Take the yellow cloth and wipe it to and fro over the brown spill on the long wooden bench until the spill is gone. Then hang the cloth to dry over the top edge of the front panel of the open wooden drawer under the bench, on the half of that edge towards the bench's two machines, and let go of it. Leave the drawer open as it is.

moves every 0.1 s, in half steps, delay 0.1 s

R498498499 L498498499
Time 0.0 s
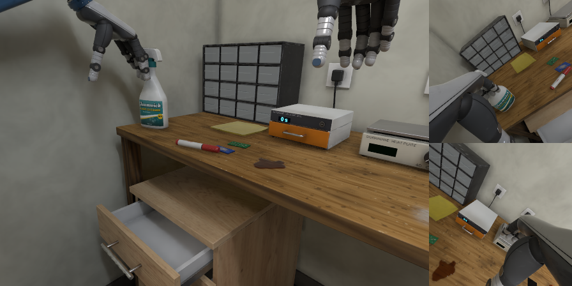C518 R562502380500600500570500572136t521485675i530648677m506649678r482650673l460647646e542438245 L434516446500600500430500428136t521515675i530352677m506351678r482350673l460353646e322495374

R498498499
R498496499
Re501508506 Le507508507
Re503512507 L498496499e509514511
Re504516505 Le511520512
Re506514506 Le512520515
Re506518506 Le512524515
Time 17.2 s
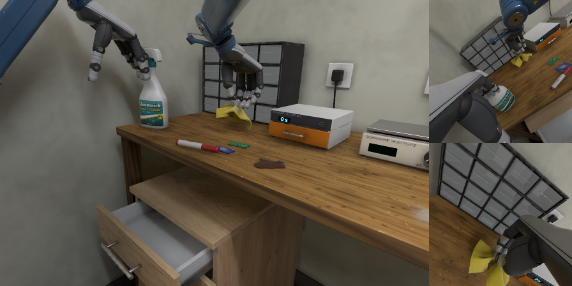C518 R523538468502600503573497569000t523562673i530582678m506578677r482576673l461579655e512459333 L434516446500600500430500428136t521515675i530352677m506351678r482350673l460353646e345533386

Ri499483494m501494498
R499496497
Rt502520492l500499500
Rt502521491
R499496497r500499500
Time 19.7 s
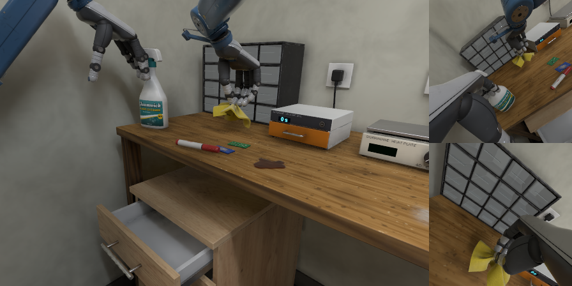C518 R520536463502600503573497569000t523562674i530582678m506578677r482575673l461578655e517459328 L434516446500600500430500428136t521515675i530352677m506351678r482350673l460353646e345533386

R505484421
R515486421
R527490424498498503500
R537494426
R542496430
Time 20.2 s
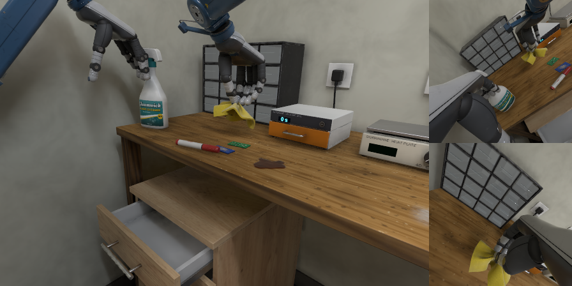C518 R521532444503600503572496569000t523562674i530582678m506578677r482575673l461578655e530459312 L434516446500600500430500428136t521515675i530352677m506351678r482350673l460353646e345533386

R546498432
R549498431497498501500m500494497
R551500431e531502436
R552500434499498502500
R552502436
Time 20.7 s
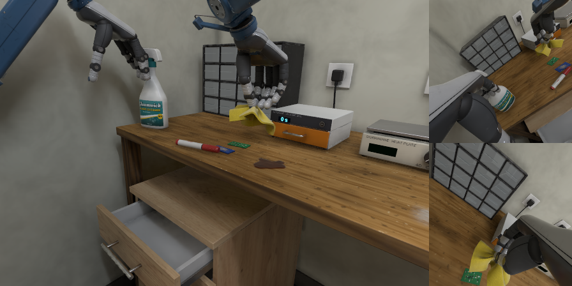C518 R533532427503600503571496570000t523562674i530582678m505578677r482575673l461578655e540458295 L434516446500600500430500428136t521515675i530352677m506351678r482350673l460353646e345533386

R551502438
R548506436499498502500
R545510434
R542514437
R530520445
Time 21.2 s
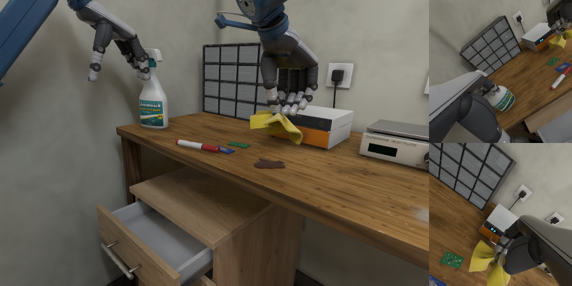C518 R545533413502600502570497571000t523562674i530582678m505578677r482575673l461578655e546457277 L434516446500600500430500428136t521515675i530352677m506351678r482350673l460353646e345533387

R517524456500498500500
R501526467
R489526473
R481528478
R480530477
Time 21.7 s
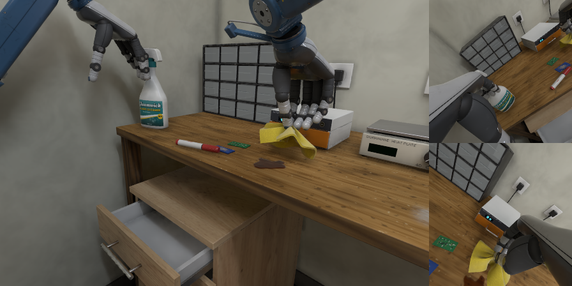C518 R549540401502600503570497572000t523562674i530582678m505578677r482575673l461578655e548459267 L434515446500600500430500428136t521515675i530352677m506351678r482350673l460353646e345533387

R475530476
R473530475
R473530475
R475528476
R478524475
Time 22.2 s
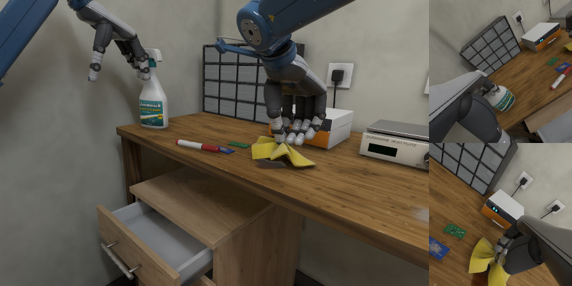C518 R544548395502600503570497572000t523562674i530582678m505578677r482575673l461578655e547464263 L434515446500600500430500428136t521515675i530352677m506351678r482350673l460353646e345533387

R478522475
R480516479
R484514484
R490508491
hold
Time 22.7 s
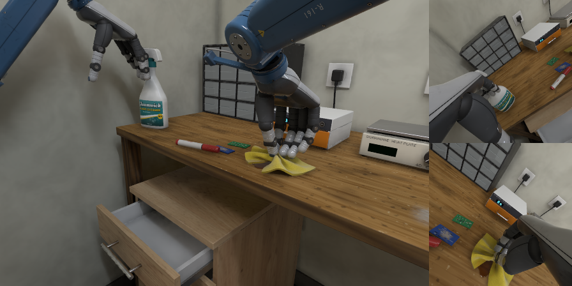C518 R539553390502600503570497572000t523562674i530582678m505578677r482575673l461578655e547467260 L434515446500600500430500428136t521515675i530352677m506351678r482350673l460353646e345533387

hold
hold
hold
hold
R497500501
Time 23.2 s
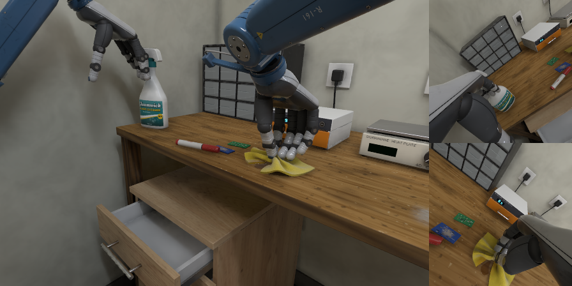C518 R539554390502600502570497572000t523562674i530582678m505578677r482575673l461578655e546467260 L434515446500600500430500428136t521515675i530352677m506351678r482350673l460353646e345533387

hold
hold
hold
R492502494
R483506489
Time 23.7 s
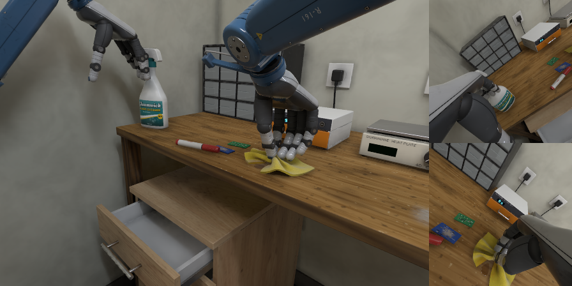C518 R538554390502600502570497572000t523562674i530582678m505578677r482575673l461578655e546467260 L434515446500600500430500428136t521515675i530352677m506351678r482350673l460353646e345533387

R473508482
R468506476
R462506470
R461504469
R466504472
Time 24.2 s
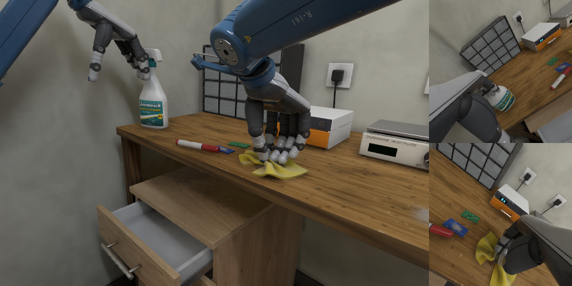C518 R533555386502600503570497572000t523563674i530582678m505578677r482575673l461578655e546468257 L434515446500600500430500428136t521515675i530352677m506351678r482350673l460353646e345533387

R473504482
R489504495
R501504506
R515502517
R524500528i499482494
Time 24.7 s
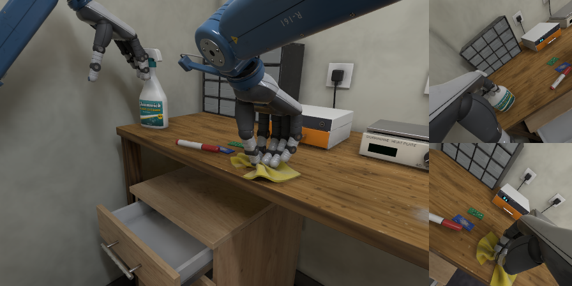C518 R528556383502600503570497572000t523562674i530582678m505578677r482575673l461578655e546469256 L434515446500600500430500428136t521515675i530352677m506351678r482350673l460353646e345533387

R535498538
R538498545
R542500545t502522491m501494498l500499500
R540500544
R536500539
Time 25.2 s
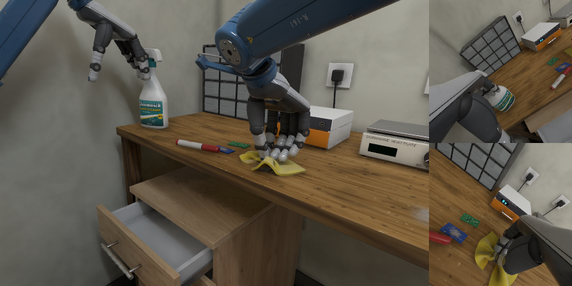C518 R535556391501600502570498572000t523562674i530581679m505577676r482575673l461578655e545468263 L434515446500600500430500428136t521515675i530352677m506351678r482350673l460353646e345533387

R529500536i498482493r500499500
R519502525m500494497
R513500513
R503500499t502523490
R495500489
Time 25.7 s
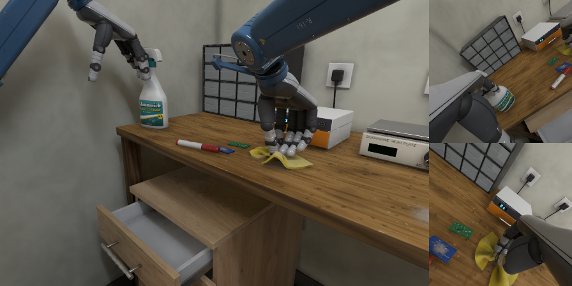C518 R542556400501600502570498572000t523562674i530581679m506577677r482574673l461577655e545468269 L434516446500600500430500428136t521515675i530352677m506351678r482350673l460353646e345533387

R485502476
R476502464
R468502454
R464500449
R462500448
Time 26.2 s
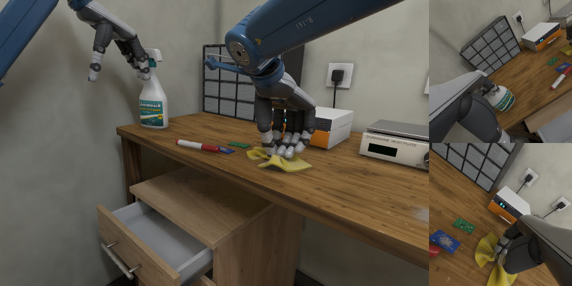C518 R539555395502600503570497572000t523562674i530582679m505577677r482574672l461577655e545468264 L434516446500600500430500428136t521515675i530352677m506351678r482350673l460353646e345533387

R462502448
R465504452
R469502460497500501500
R477502470
R483502479
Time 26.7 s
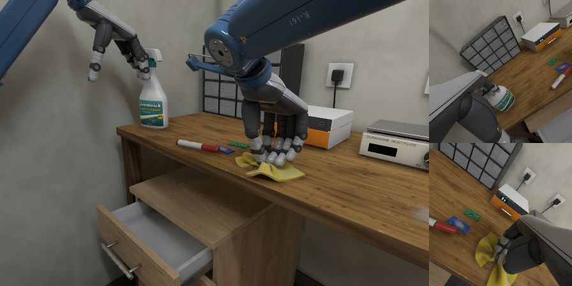C518 R531555383503600503570496572000t523562674i530582679m505577677r482574672l461577655e546469256 L434515446500600500430500428136t521515675i530352677m506351678r482350673l460353646e345533387

R495502489
R504502501
R515502510
R527502518
R538502526
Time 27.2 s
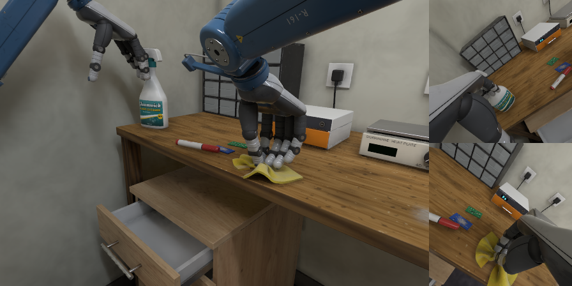C518 R530556382502600502570497572000t523562674i530582679m505577677r482574672l461577655e546469255 L434515445500600500430500428136t521515675i530352677m506351678r482350673l460353646e345533387

R545502533
R548502537
R548504537
R547502534
R545502533
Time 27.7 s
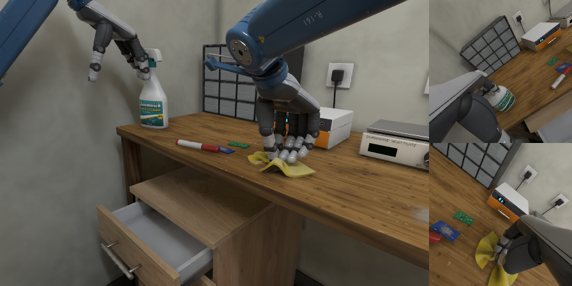C518 R540556390501600501570498572000t523562674i530582679m505577677r482574672l461577655e546467261 L434515446500600500430500428136t521515675i530352677m506351678r482350673l460353646e345533387

R541502528
R535502523
R525502517
R518502510
hold
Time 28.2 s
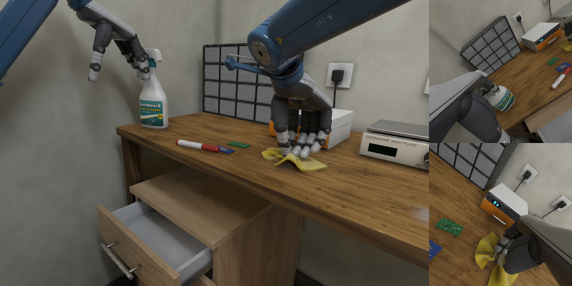C518 R549556397501600501570498572000t523562674i530582679m505577677r482574672l461577655e546466266 L434515446500600500430500428136t521515675i530352677m506351678r482350673l460353646e345533387

hold
hold
R497502491
R492502480
R482504466
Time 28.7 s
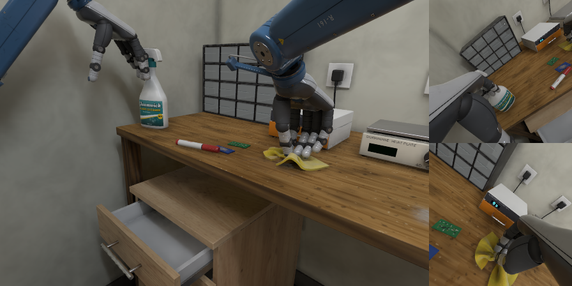C518 R550556398502600502570497572000t523562674i530582679m505577677r482574672l461577655e546466266 L434515446500600500430500428136t521515675i530352677m506351678r482350673l460353646e345533387

R472502452
R462502438
R457502428
R455502424
R455502427
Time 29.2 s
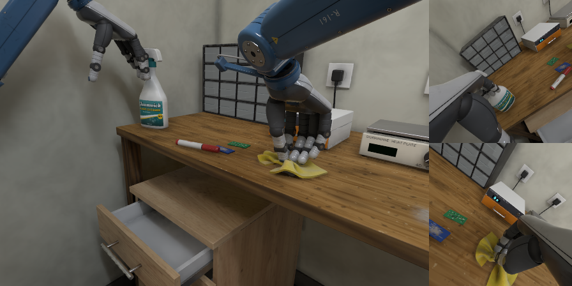C518 R544556386503600503570496571000t523562674i530582679m505577677r482574672l461577655e547467256 L434515446500600500430500428136t521515675i530352677m506351678r482350673l460353646e345533387

R460504434
R465502445
R474502461
R483502474
R494502491
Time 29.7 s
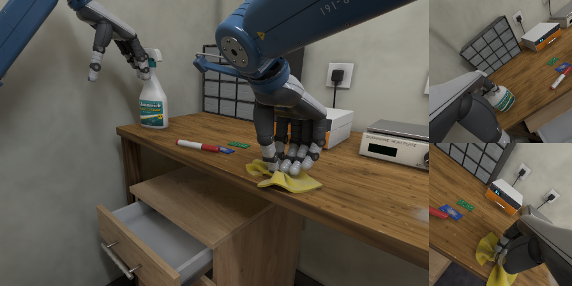C518 R535555372503600503570496571000t523562674i530582679m505577677r482574672l461577655e547467244 L434515445500600500430500428136t521515675i530352677m506351678r482350673l460353646e345533387

R502502504
R512502518
R520500528
R526500539
R532500546
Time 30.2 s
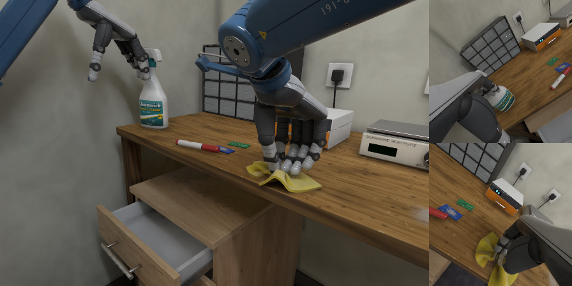C518 R536556373502600502570497572000t523562674i530582679m505577677r482574672l461577655e547467246 L434515445500600500430500428136t521515675i530352677m506351678r482350673l460353646e346533387

R537500549
R535500548
R533500541
R527502535
R521502526
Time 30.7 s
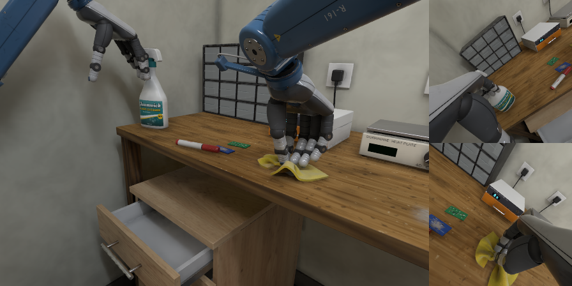C518 R545556386501600501570498572000t523562674i530582679m505577677r482574672l461577655e547466256 L434515446500600500430500428136t521515675i530352677m506351678r482350673l460353646e345533387

R513500516
R501500503
R490500493
R475502483
R462502477
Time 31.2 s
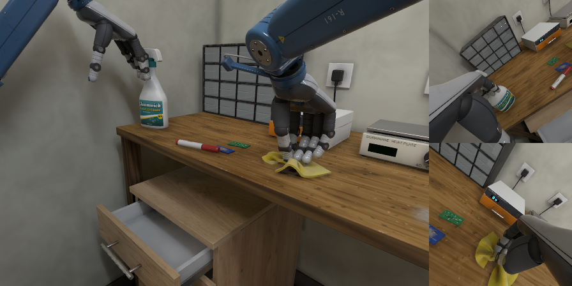C518 R547556389502600502570498572000t523562674i530582679m505577677r482574672l461577655e547467258 L434516446500600500430500428136t521515675i530352677m506351678r482350673l460353646e345533387

R452502470
R445502468
R444502465e499504487
R444502465
R451502469
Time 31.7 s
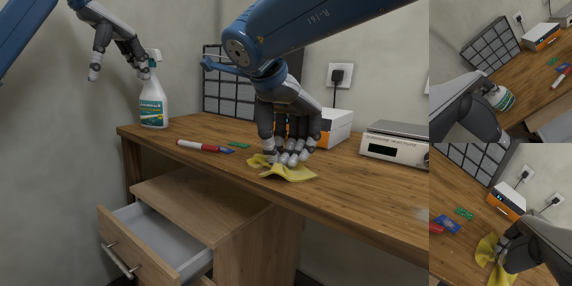C518 R537556383503600503570496572000t523562674i530582679m505577677r482574672l461577655e546468254 L434515445500600500430500428136t521515675i530352677m506351678r482350673l460353646e345533387

R455504474
R467502480
R477502487
R491502499
R499502509
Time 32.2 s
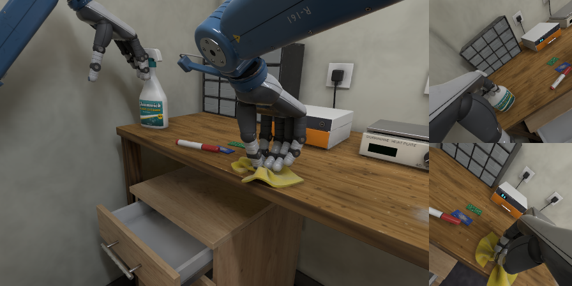C518 R528556377503600502570496572000t523562674i530582679m505577677r482574672l461577655e546469251 L434515446500600500430500428136t521515675i530352677m506351678r482350673l460353646e345533387

R507502522
R513502531
R521502541
R525500548
R528500552
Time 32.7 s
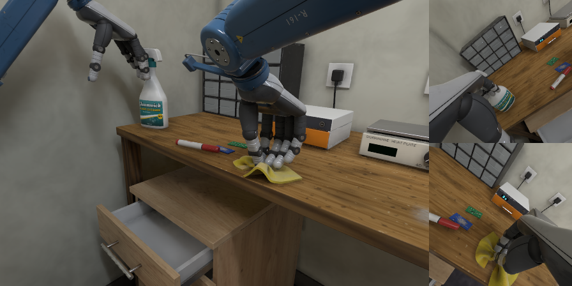C518 R530556383502600501570498572000t523562674i530582679m505577677r482574672l461577655e546469256 L434515445500600500430500428136t521515675i530352677m506351678r482350673l460353646e345533387

R527500549
R523500544
R520500538
R515500527
R510500517
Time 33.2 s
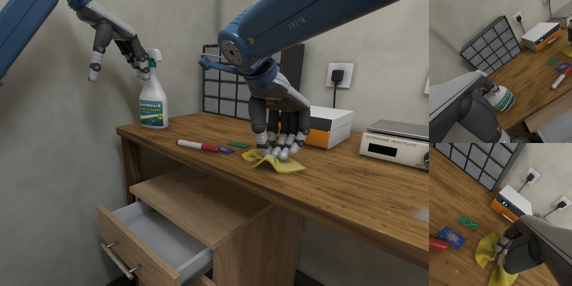C518 R536556395501600501570498572000t523562674i530582679m505577677r482574672l461577655e545469266 L434515446500600500430500428136t521515675i530352677m506351678r482350673l460353646e345533387

R506500506
hold
hold
hold
R496500495
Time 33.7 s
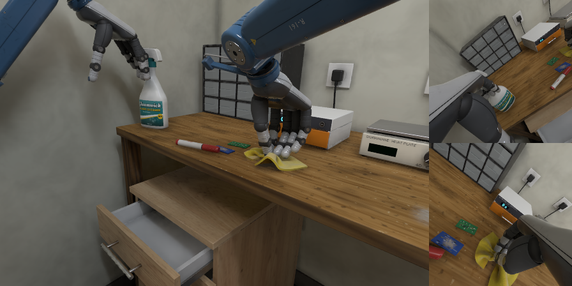C518 R538556398502600502570498572000t523562674i530582679m505577677r482574672l461577655e545469268 L434515446500600500430500428136t521515675i530352677m506351678r482350673l460353646e345533387

R490500491
R481500482
R470502473
R462502463
R457502459
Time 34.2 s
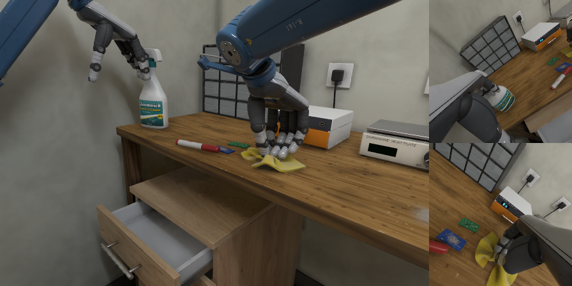C518 R535556395502600502570497572000t523562674i530582679m505577677r482574672l461577655e545469266 L434516446500600500430500428136t521515675i530352677m506351678r482350673l460353646e345533387

R456502458
R456502461
R461502464
R465500469
R472502477
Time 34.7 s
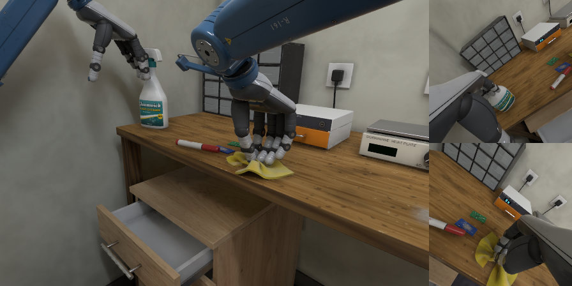C518 R525555386503600503570496571000t523562674i530582679m505577677r482574672l461577655e545471259 L434515446500600500430500428136t521515675i530352677m506351678r482350673l460353646e345533387

R481502485
R494502494
R503500502
R512500511
R521500519
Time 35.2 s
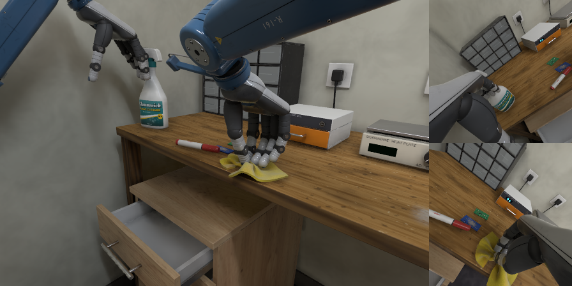C518 R522556383502600502570497572000t523562674i530582679m505577677r482574672l461577655e545471258 L434515446500600500430500428136t521515675i530352677m506351678r482350673l460353646e345533387

R530500527
R538500533
R546498536
R549496538
R551498539
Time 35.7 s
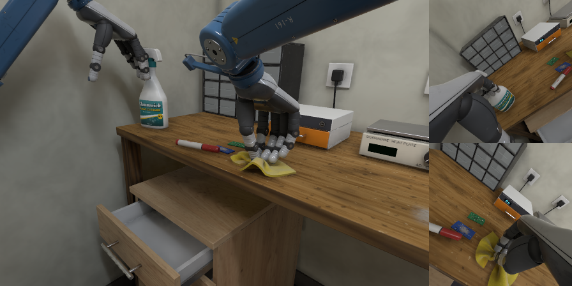C518 R530556390502600501570498572000t523562674i530582679m505577677r482574672l461577655e545470263 L434515446500600500430500428136t521515675i530352677m506351678r482350673l460353646e345533387

R548500540
R545500537
R540500534
R534500528
R529500522
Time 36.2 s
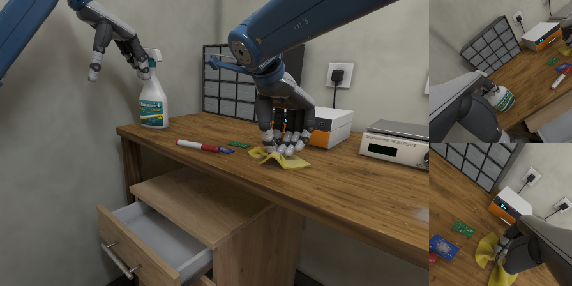C518 R542556400501600501570498572000t523562674i530582679m505577677r482574672l461577655e544468270 L434515446500600500430500428136t521515675i530352677m506351678r482350673l460353646e345533387

R522500515
R513500509
hold
hold
hold
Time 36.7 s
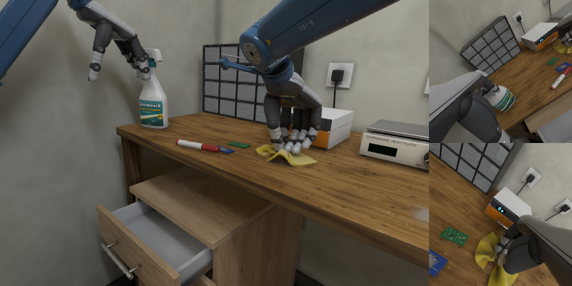C518 R547556404502600501570498572000t523562674i530582679m505577677r482574672l461577655e544468273 L434515446500600500430500428136t521515675i530352677m506351678r482350673l460353646e345533387

R494500494
R489500488
R477500480
R464502471
R452502463
